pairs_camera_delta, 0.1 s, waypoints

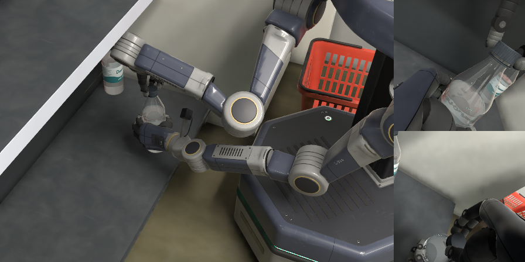R -122 -116 1501, -3 70 71, 49 -61 63, 19, tips 19 26 125, 24 59 125, 5 62 125, -10 43 56, -22 42 51. L -126 -36 1594, -7 -42 90, 100 -1 8, 48, tips 16 -10 124, 22 -72 125, 4 -74 126, -12 -77 122, -28 -75 109. Camera 1224, 4 -71 -70

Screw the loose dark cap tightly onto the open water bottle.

R: position x=+0 y=-1 z=-2 rotation rx=+0.3 ry=-0.6 rz=-0.1 grip=-15 thumb thumb_x=+2 thumb_y=+32 thumb_z=-12 index index_x=-3 index_y=-15 index_z=-6 middle middle_x=+1 middle_y=-14 middle_z=-6 ring ring_x=+0 ring_y=+0 ring_z=+0 little little_x=+1 little_y=-1 little_z=+0 | L: position x=-2 y=+1 z=+1 rotation rx=-0.4 ry=+0.3 rz=-0.8 grip=-14 thumb thumb_x=+1 thumb_y=-11 thumb_z=-1 index index_x=-1 index_y=+4 index_z=-1 middle middle_x=+0 middle_y=+5 middle_z=-1 ring ring_x=+0 ring_y=+2 ring_z=+0 little little_x=+0 little_y=+1 little_z=+0
